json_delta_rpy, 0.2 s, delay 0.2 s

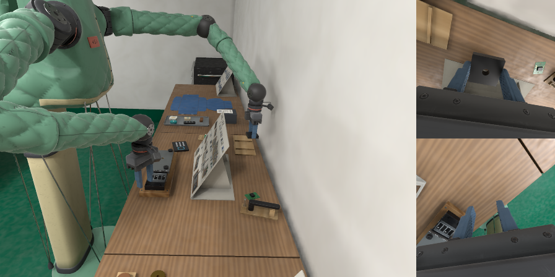R 396 -359 184, 0 0 -100, -54 -84 0, 40. L 843 63 197, 0 -1 -100, 10 -100 1, 53. Base. Camera 603 -1183 745, 1 91 -42, 100 0 3

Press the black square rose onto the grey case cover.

{"left": {"position": {"x": -34.8, "y": -0.8, "z": 38.3}, "rotation": {"roll": 0.0, "pitch": 0.0, "yaw": -0.3}, "grip": 0.39}}
